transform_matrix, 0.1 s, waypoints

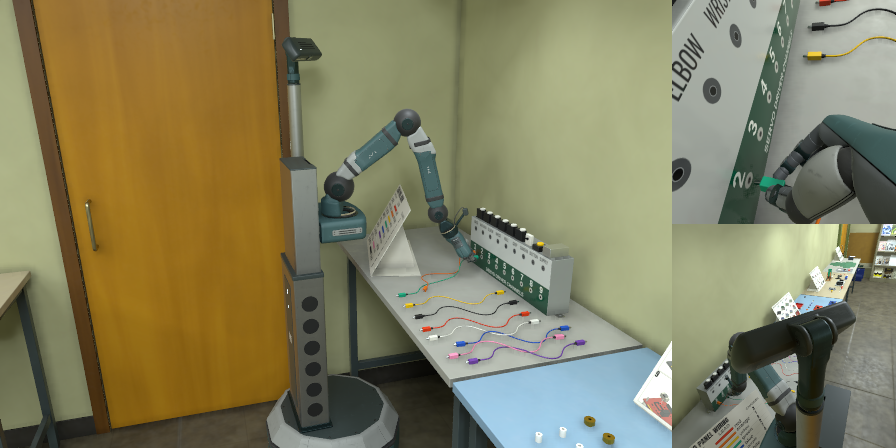R 551 -146 57, 70 37 -61, -9 -80 -59, 0, tips 15 37 122, 16 57 123, 7 45 62. Base. Camera -444 -1901 812, 24 92 -30, 97 -26 -3
matrix: 0.711 -0.089 0.697 0.551 -0.467 -0.801 0.375 -0.146 0.525 -0.592 -0.611 0.057; gripper: 0.000; thumb: 0.015 0.037 0.122; index: 0.016 0.057 0.123; middle: 0.007 0.045 0.062
base: 0.000 0.000 0.000

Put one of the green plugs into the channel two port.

matrix: 0.717 -0.096 0.690 0.559 -0.469 -0.800 0.375 -0.147 0.516 -0.593 -0.619 0.057; thumb: 0.022 0.068 0.106; index: 0.023 0.026 0.106
